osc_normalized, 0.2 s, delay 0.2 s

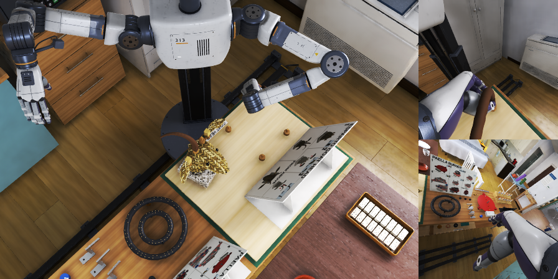R 416 -466 520, 0 0 -100, 100 0 0, 96, tips 15 -12 123, 21 106 124, 4 106 125, -13 107 122, -28 104 102. L 186 273 87, -17 47 -87, 94 34 0, 4, tips 15 -33 124, 16 -58 125, 6 -45 63, -10 -41 57, -22 -42 51. Base. Camera 1119 -25 1636, -43 3 -90, 10 99 -1

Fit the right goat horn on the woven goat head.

[0.000, 0.000, 0.000, 0.000, 0.000, 0.000, -1.00, 0.000, 0.000, 0.000, 0.000, 0.000, 0.000, 0.000, 0.000, 0.000, 0.000, 0.000, 0.000, 0.000, 0.000, 0.000, 0.076, -0.083, 0.120, -0.008, -0.004, -0.209, 1.00, 0.000, 0.000, 0.000, 0.000, 0.000, 0.000, 0.000, 0.000, 0.000, 0.000, 0.000, 0.000, 0.000, 0.000, 0.000, 0.000, 0.000, 0.000]
